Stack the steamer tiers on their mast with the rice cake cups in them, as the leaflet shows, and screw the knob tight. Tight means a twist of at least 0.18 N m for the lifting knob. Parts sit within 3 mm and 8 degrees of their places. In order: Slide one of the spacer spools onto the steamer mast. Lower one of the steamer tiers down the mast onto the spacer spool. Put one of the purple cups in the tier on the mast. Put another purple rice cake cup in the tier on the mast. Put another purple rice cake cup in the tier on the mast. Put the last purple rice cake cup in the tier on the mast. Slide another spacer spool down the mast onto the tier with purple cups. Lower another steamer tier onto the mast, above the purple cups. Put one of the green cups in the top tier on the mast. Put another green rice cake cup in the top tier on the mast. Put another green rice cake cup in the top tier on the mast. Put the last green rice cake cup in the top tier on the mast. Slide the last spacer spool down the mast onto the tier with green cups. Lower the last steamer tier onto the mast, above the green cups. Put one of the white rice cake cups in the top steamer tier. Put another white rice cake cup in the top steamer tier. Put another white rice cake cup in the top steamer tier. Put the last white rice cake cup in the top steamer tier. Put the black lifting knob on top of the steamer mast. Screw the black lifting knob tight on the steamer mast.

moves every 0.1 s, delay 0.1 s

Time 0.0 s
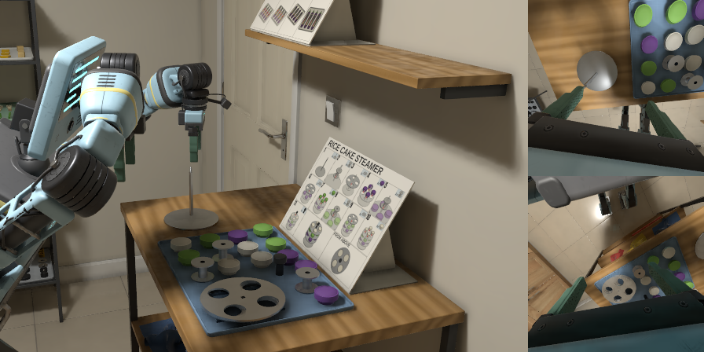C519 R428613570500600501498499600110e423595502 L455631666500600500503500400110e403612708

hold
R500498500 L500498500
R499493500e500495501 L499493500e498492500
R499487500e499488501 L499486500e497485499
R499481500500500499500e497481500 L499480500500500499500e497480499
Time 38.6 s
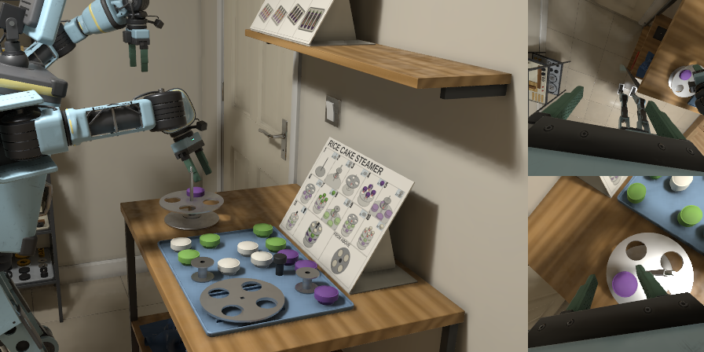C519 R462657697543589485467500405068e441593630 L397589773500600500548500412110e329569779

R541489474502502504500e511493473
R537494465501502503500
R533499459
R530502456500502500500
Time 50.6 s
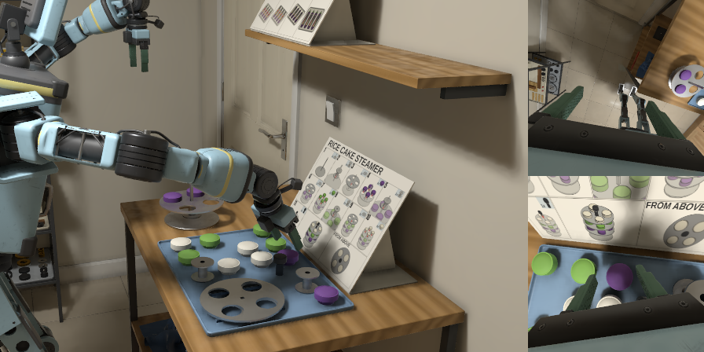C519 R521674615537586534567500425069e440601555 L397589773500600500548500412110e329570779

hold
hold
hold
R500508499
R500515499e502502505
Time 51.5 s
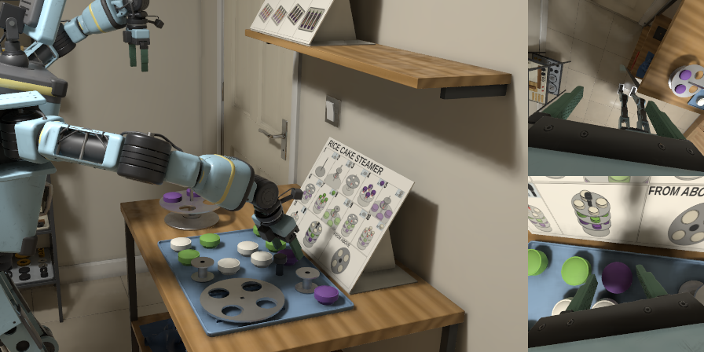C519 R520682615537587534567500425069e441603557 L397590773500600500548500412110e329569779

hold
R500500500499500500481
hold
R500500501500500500500
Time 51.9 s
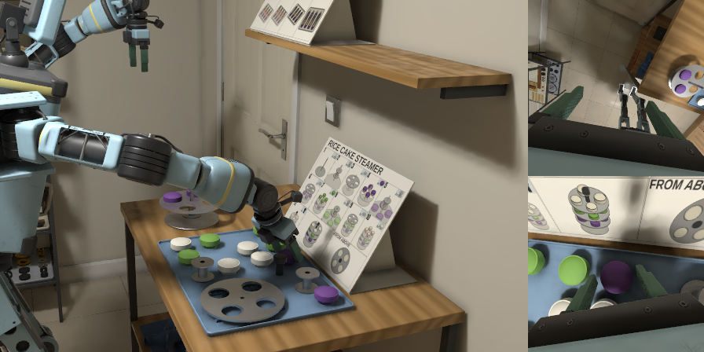C519 R520681615538587533567500425056e441602558 L397589773500600500548500412110e329569779

hold
R500499500
R500493500
R500486500
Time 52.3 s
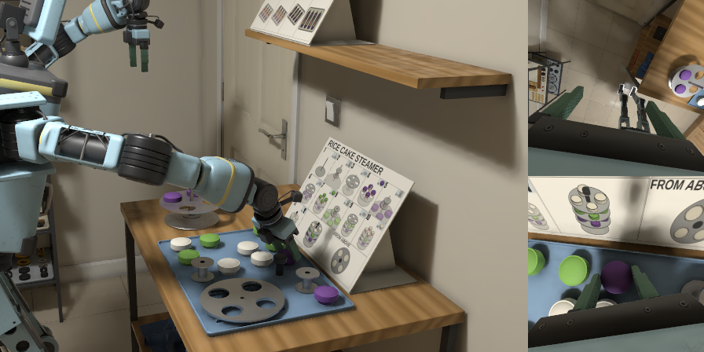C519 R520681615538587533566500425054e441603558 L397589773500600500548500412110e329569779

R500481500
R500479500
R500481500
R500486500
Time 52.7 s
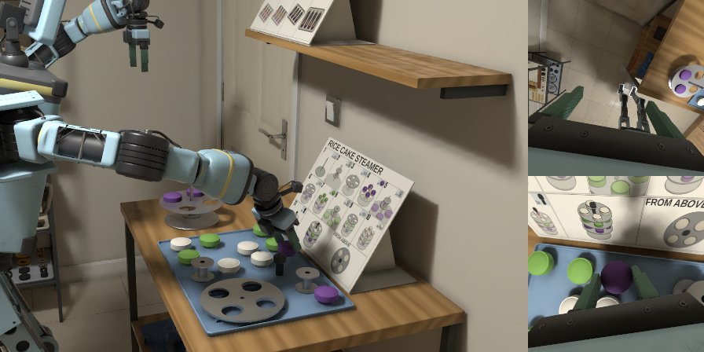C519 R520673615538586533566500425054e439599555 L397589773500600500548500412110e329569779

R500493500
hold
hold
R496494505500498500500
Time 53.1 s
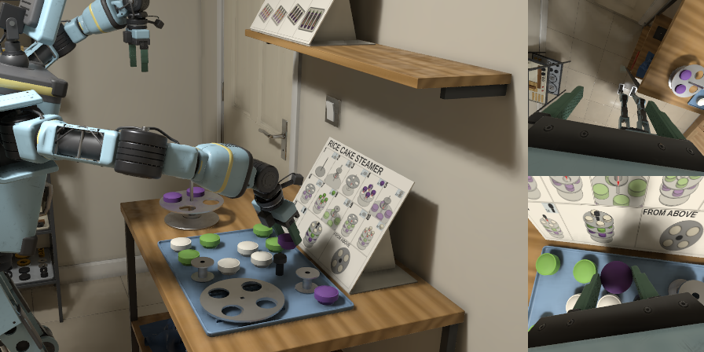C519 R520670615538587533566500425054e439598555 L397589773500600500548500412110e329569779

R491489511500496500500
R483489521500492500500
R476493530500488500500
R472494537500484500500
